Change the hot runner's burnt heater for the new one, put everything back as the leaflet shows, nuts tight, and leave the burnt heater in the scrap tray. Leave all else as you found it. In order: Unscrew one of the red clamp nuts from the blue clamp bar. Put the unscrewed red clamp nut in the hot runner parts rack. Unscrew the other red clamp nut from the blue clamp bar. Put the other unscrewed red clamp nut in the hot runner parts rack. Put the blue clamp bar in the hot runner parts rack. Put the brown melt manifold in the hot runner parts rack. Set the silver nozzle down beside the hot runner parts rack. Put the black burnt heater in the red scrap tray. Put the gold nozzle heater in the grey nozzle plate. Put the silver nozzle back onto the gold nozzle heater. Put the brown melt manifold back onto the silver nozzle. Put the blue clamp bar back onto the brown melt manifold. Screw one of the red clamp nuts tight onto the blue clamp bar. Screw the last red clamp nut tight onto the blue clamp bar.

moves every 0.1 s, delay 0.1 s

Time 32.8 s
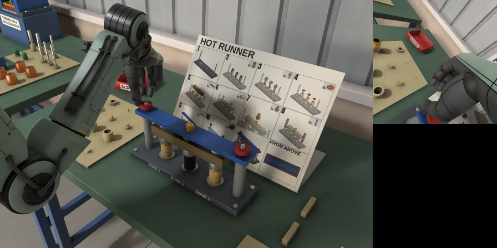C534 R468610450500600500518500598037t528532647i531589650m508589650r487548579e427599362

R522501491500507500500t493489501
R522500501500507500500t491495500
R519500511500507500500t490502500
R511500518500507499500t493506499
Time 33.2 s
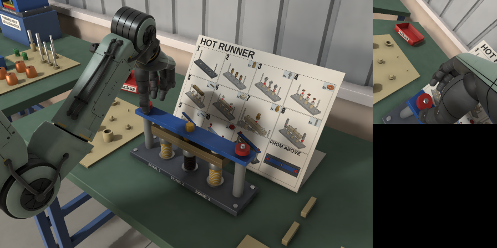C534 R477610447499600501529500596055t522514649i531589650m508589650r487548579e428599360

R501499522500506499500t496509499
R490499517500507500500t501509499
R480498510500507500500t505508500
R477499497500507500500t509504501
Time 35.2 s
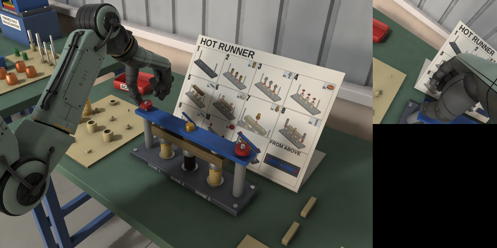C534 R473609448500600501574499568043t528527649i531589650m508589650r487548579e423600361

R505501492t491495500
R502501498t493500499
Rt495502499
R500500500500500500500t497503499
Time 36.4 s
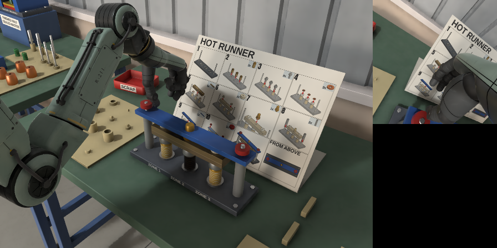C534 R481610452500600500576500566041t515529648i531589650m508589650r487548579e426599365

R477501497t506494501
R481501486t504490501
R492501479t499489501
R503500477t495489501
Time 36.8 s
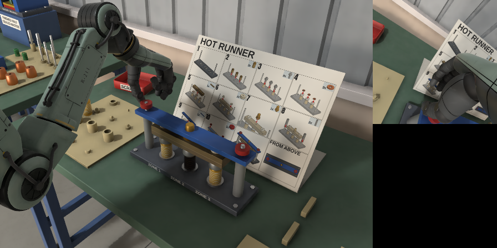C534 R473609450500600500576500565041t526528648i531589650m508589650r487548579e423599363

R513500481t492492501
R520500489t491498500
R521500501t492504500
R518500512t496506499
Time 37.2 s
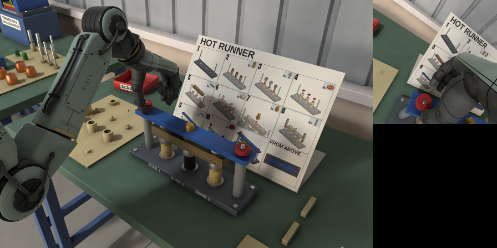C534 R479609444500600500576500565054t519516649i531589650m508589650r487548579e423600359

R509500520t499507500
R498500523t502507500
R487500517t503504500
R477500508t508502500
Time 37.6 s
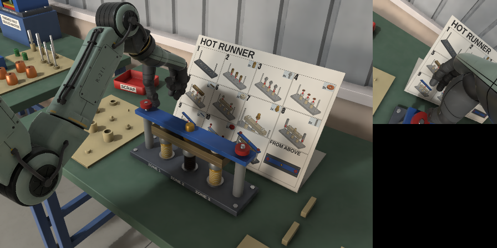C534 R482609452500600500576500566044t512526648i531589650m508589650r487548579e427598365

R475500496t508496501
R480501485t506491502
R490502478t501487502
R502502476t496487502
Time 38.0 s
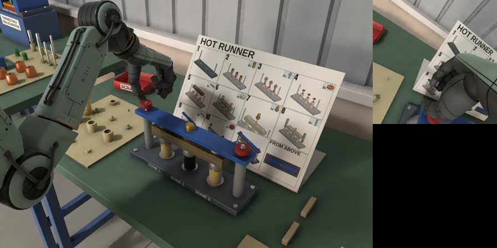C534 R473609450500600500576500565040t525530648i531589650m508589650r487548579e423599363

R513501481t494492500
R520500490t494499500
R521500502t496503499
R517500512t498505500
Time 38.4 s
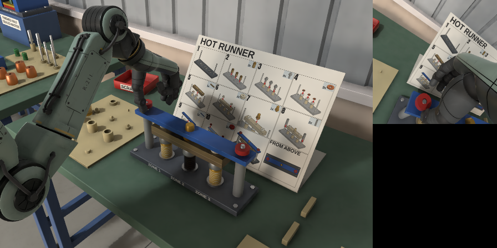C534 R479609444500600500576500565053t519516649i531589650m508589650r487548579e423600359

R508500519t500506500
R497499522t503506500
R486499517t504504500
R477500508t506500500
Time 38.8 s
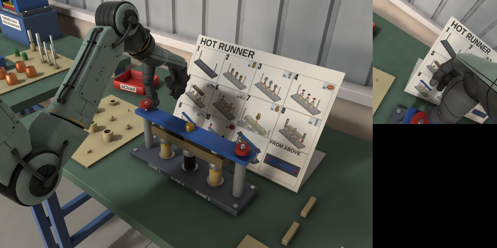C534 R482609452500600500575500566043t515527648i531589650m508589650r487548579e427598365

R477501496t505496501
R481501485t502492501
R488501476t498491501
R492501473t496493500
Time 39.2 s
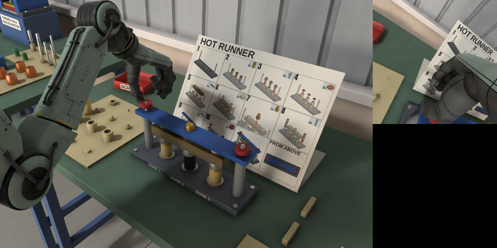C534 R473609450500600500576500565044t524525649i531589650m508589650r487548579e423599363

R496501480t495497500
R498501492t498500500
Rt499502500
Rt500503500
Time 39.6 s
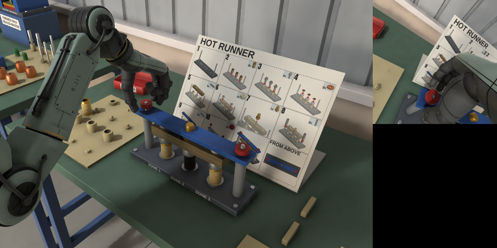C534 R471609443500600501576499565049t520521649i531589650m508589650r487548579e420601356

Rt500501500m500499500
Rt500504500i500497500m500496500
R500500498t500507500i500493500m500492500
R499500498t500510500i500491500m500490500
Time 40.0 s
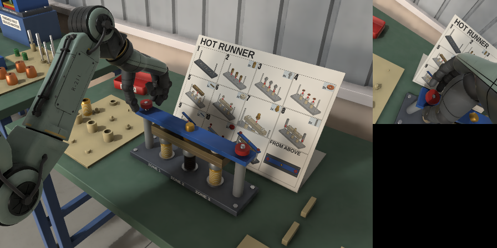C534 R471609443500600500576500565043t520525649i531587650m508586650r487548579e420601356

R499500499500501500500t500511500i500490500m500495500
Rt500504500i500496500m500495500
R500500499500499500500t500499500m500496500
Rt500505498i499498499m500497498
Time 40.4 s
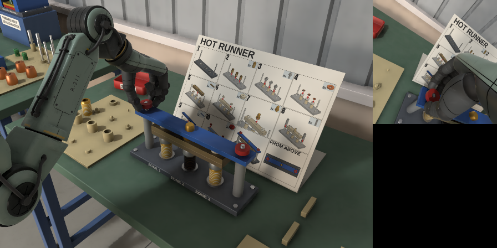C534 R471609443500600500576500565026t520533649i531578650m508578650r487548579e420601356

R500499499t501512497i499495499m500495498r500500497
R500498499t501513497i499494499m500495498r500500496
R500497500i499493498m500494498
R500498500i499492498m500493497r500500497
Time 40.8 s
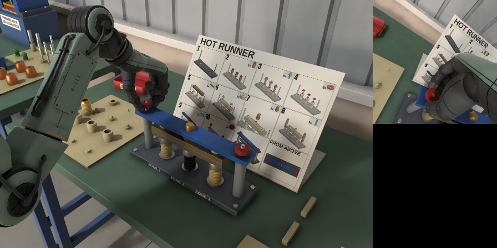C534 R471608443500600500576500566023t520536648i531578650m508577650r487549576e420601356

R500498500r500500497
R500498500t500512497m500494498r500500497
R500497499r500501497
R500495499
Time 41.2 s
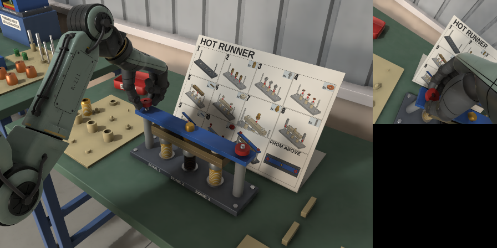C534 R471608443500600500576500565023t520535648i531578650m508576649r487549572e420601356

R499492500r500501497
R499490500r500501497
R500488500
R500491500r500501498
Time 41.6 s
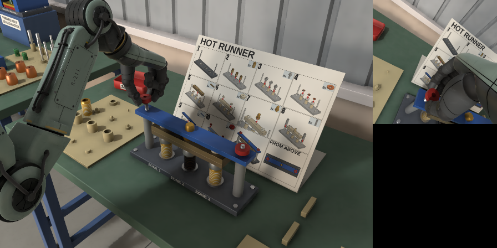C534 R471604443500600500576500565023t520535648i531578650m508576650r487550569e421600358

Rt501512497r500501499
R500499500t501513497i498492498m499493498
Rt501515496i498491498m499492497
Rt502518495i498490497m500491497
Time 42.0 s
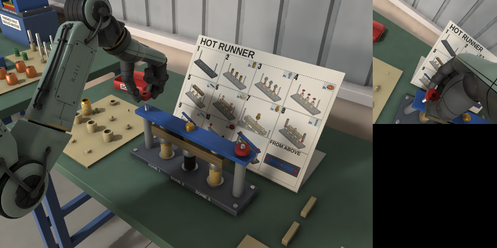C534 R471602443500600500576500565023t520535648i531577650m508576650r487551567e422600360

R498498498m500492497
R496494495
R490493488t501518495
R484494480
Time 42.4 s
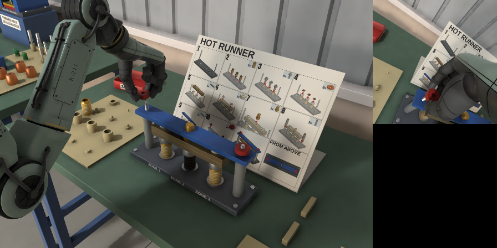C534 R469601441500600500576499565022t520535648i531577650m508575650r487551567e422600359

R479497474
R476500471
R478509473
R481521476
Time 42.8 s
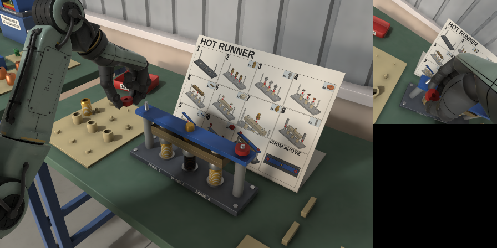C534 R460600430501600501576499565022t519535648i531577650m508575650r487551567e417602350

R485534482
R488544488
R491550491
R495552493
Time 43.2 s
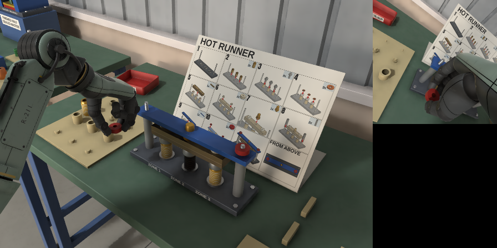C534 R453617422500600500576500565022t519535648i531577650m508575650r487551567e409601330

R498549495
R499543498
R499535500
R500528500
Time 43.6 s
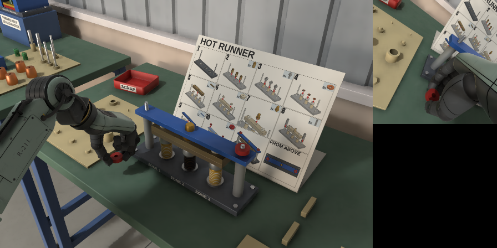C534 R452637421500600500576500565022t519535648i531577650m508575650r487551567e405599319

R500519500
R500512500
R500506500
hold
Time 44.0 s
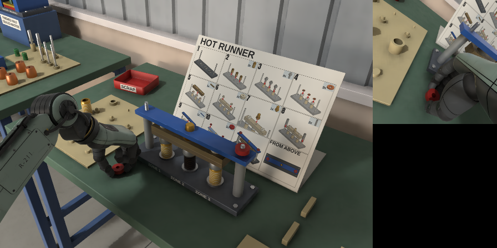C534 R452645421500600500576500566022t519535648i531577650m508575650r487551567e405598317

hold
Rt501512497i499494498m500495498
R500501501t500503500i500499500m500499500
R500502501500501500500t500499500i500501500m500501500
hold
Rt501499500
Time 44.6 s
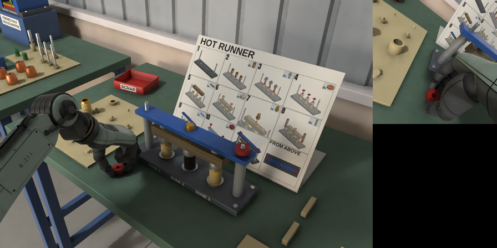C534 R452645421500600500576500565025t519534649i531578650m508577650r487551567e405598317

R500501500500499500500t501498500i500501500m500501500
R500497500t501495500i500504500m500504500
R499493500t501491500i500508500m500509500r500498504
R500489500t500490500i500510500m500511500r500497507
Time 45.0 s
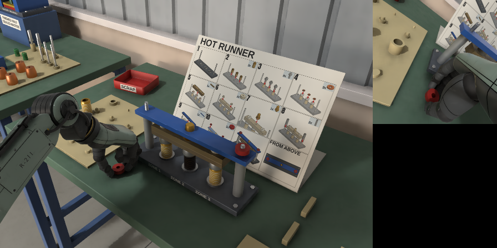C534 R452645421500600500576500566029t519532649i531580650m508579650r487551567e405599317

R501487500500501500500t500492500i500508500m500509500r500497508
R501485499500503500500t500496500r500499507
R503481499500505500500r500500505
R507474497500507500500
